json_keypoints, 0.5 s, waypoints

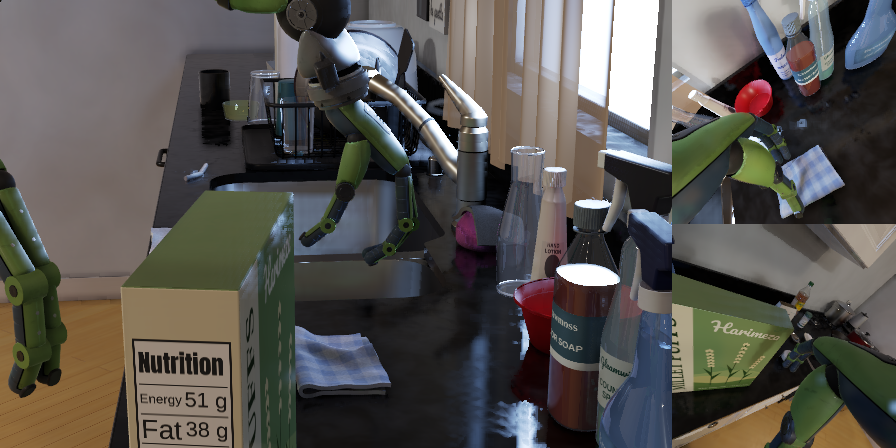R 571 3 1168, 0 0 -100, 100 0 0, 118, tips 15 -28 141, 23 110 144, 6 110 144. L 410 560 1066, -23 -24 -94, -65 -69 33, 55, tips 15 -6 146, 23 -76 144, 6 -76 144. Camera 1127 -333 1408, -61 75 -27, 78 63 0
{"right": {"points": [571.2, 3.2, 1287.6, 501.9, 2.9, 1167.8, 640.0, 3.0, 1167.5], "thumb": [15.1, -27.7, 140.8], "index": [23.2, 110.2, 143.8], "middle": [6.2, 110.4, 143.8]}, "left": {"points": [436.6, 588.4, 1178.9, 385.1, 533.8, 1078.0, 433.9, 585.4, 1053.2], "thumb": [14.8, -5.8, 145.8], "index": [23.1, -76.0, 143.6], "middle": [6.1, -76.0, 143.6]}}

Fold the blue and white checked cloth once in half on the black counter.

{"right": {"points": [571.7, 3.4, 1287.3, 502.5, 3.2, 1167.4, 640.6, 3.3, 1167.3]}, "left": {"points": [430.5, 580.6, 1189.2, 380.1, 528.3, 1086.5, 429.5, 580.2, 1063.4], "thumb": [14.9, -5.6, 145.5], "index": [23.0, -75.5, 143.5], "middle": [6.0, -76.1, 143.5]}}
